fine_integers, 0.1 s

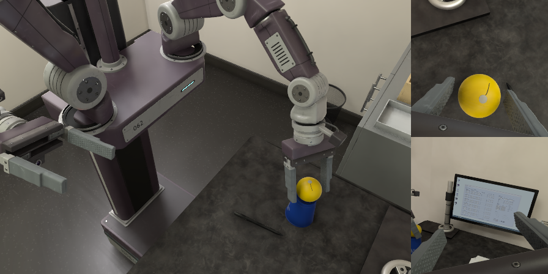R 305 -345 368, 97 23 -7, 24 -89 38, 110. L 593 17 118, 32 -21 -92, -55 -83 0, 80. Camera 672 -488 796, -42 54 -73, 80 61 -1
30481,-34457,36756,21128,6841,20634,11000,59335,1665,11792,28504,-8578,5681,8038

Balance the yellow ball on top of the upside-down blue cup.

30456,-34453,36763,21112,6849,20633,11000,59231,1813,12206,28449,-8553,5762,9138
